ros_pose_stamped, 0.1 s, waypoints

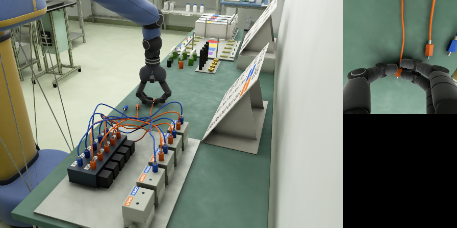R 808 -107 7, 1 0 -100, -98 -21 -1, 5, tips 0 -16 159, 15 10 159, -15 12 160. Camera 1176 -1233 622, -22 84 -49, 97 26 2
pose: {position: {x: 0.8077, y: -0.1068, z: 0.0066}, orientation: {x: -0.777, y: 0.629, z: -0.003, w: 0.003}}
gripper: {position: 0.0048}
thumb: {thumb_x: 0.0000, thumb_y: -0.0161, thumb_z: 0.1586}
index: {index_x: 0.0152, index_y: 0.0101, index_z: 0.1592}
middle: {middle_x: -0.0152, middle_y: 0.0123, middle_z: 0.1601}

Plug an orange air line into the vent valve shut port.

pose: {position: {x: 0.8081, y: -0.1063, z: 0.0212}, orientation: {x: -0.777, y: 0.629, z: -0.003, w: 0.003}}
gripper: {position: 0.0000}
thumb: {thumb_x: 0.0000, thumb_y: -0.0121, thumb_z: 0.1566}
index: {index_x: 0.0152, index_y: 0.0076, index_z: 0.1583}
middle: {middle_x: -0.0152, middle_y: 0.0078, middle_z: 0.1581}
